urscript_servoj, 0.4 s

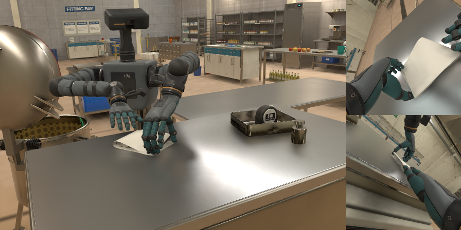R joints 90 3 -91 99 -148 65 -103, 462 189 1145, 33 23 -91, 76 51 41, 30, tips 55 104 74, 27 144 97, 4 153 102, -18 145 98, -40 123 86. L joints -62 138 49 44 132 -58 -37, 601 366 1187, 2 15 -99, -90 43 5, 77, tips 15 -1 125, 21 -93 125, 4 -93 125, -13 -91 122, -28 -92 108. Torso joints 846. Camera 1368 670 1509, -91 -32 -28, -32 95 -4
servoj([1.5733, 0.0510, -1.5900, 1.7333, -2.5913, 1.1378, -1.8023]) # right
rq_move(176) # right
set_thumb([0.055, 0.104, 0.074]) # right
set_index([0.027, 0.144, 0.097]) # right
set_middle([0.004, 0.153, 0.102]) # right
set_ring([-0.018, 0.145, 0.098]) # right
set_little([-0.040, 0.123, 0.086]) # right
servoj([-1.0752, 2.4155, 0.8472, 0.7676, 2.3066, -1.0079, -0.6426]) # left
rq_move(49) # left
set_thumb([0.015, -0.001, 0.125]) # left
set_index([0.021, -0.093, 0.125]) # left
set_middle([0.004, -0.093, 0.125]) # left
set_ring([-0.013, -0.091, 0.122]) # left
set_little([-0.028, -0.092, 0.108]) # left
set_torso([0.846])

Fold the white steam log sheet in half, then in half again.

servoj([1.5581, -0.0040, -1.6018, 1.6808, -2.6167, 1.1629, -1.7712]) # right
set_thumb([0.056, 0.104, 0.074]) # right
set_middle([0.004, 0.154, 0.102]) # right
set_ring([-0.017, 0.145, 0.098]) # right
servoj([-1.0986, 2.3923, 0.8745, 0.7708, 2.3250, -0.9944, -0.7016]) # left
rq_move(32) # left
set_thumb([0.015, 0.002, 0.124]) # left
set_index([0.021, -0.098, 0.126]) # left
set_middle([0.004, -0.096, 0.125]) # left
set_ring([-0.013, -0.096, 0.122]) # left
set_little([-0.028, -0.096, 0.106]) # left
